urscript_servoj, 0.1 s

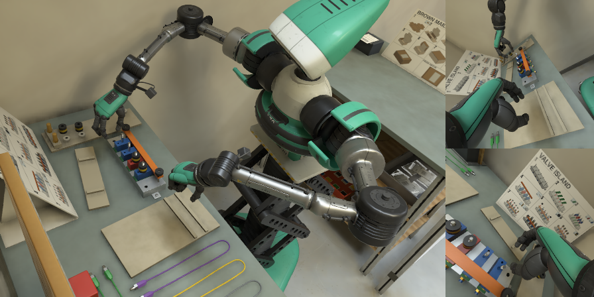R joints 101 69 -99 109 72 -53 31, 538 -259 966, 0 -1 -100, 97 26 -1, 34, tips 15 22 124, 24 71 126, 6 71 125, -10 40 66, -22 39 59. L joints 116 57 -109 114 114 -49 -25, 445 92 1013, 1 -1 -100, -28 96 -1, 34, tips 15 -23 124, 23 -71 125, 6 -71 125, -10 -40 66, -21 -39 60. Torso joints 262. Base. Camera 800 638 1801, -46 -57 -68, -85 50 16
servoj([1.7634, 1.2099, -1.7297, 1.9025, 1.2535, -0.9190, 0.5442]) # right
rq_move(164) # right
set_thumb([0.015, 0.022, 0.124]) # right
set_index([0.024, 0.071, 0.126]) # right
set_middle([0.006, 0.071, 0.125]) # right
set_ring([-0.010, 0.040, 0.066]) # right
set_little([-0.022, 0.039, 0.059]) # right
servoj([2.0275, 0.9881, -1.8990, 1.9876, 1.9882, -0.8467, -0.4398]) # left
rq_move(166) # left
set_thumb([0.015, -0.023, 0.124]) # left
set_index([0.023, -0.071, 0.125]) # left
set_middle([0.006, -0.071, 0.125]) # left
set_ring([-0.010, -0.040, 0.066]) # left
set_little([-0.021, -0.039, 0.060]) # left
set_torso([0.262])
set_base([0.000, 0.000, 0.0000])

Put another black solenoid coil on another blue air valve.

servoj([1.6993, 1.2209, -1.7043, 1.6725, 1.5226, -0.8148, 0.0648]) # right
set_little([-0.021, 0.039, 0.059]) # right
servoj([2.0272, 0.9876, -1.8987, 1.9867, 1.9891, -0.8473, -0.4401]) # left
set_thumb([0.015, -0.022, 0.124]) # left
set_little([-0.022, -0.039, 0.059]) # left
set_base([0.000, 0.000, -0.0001])
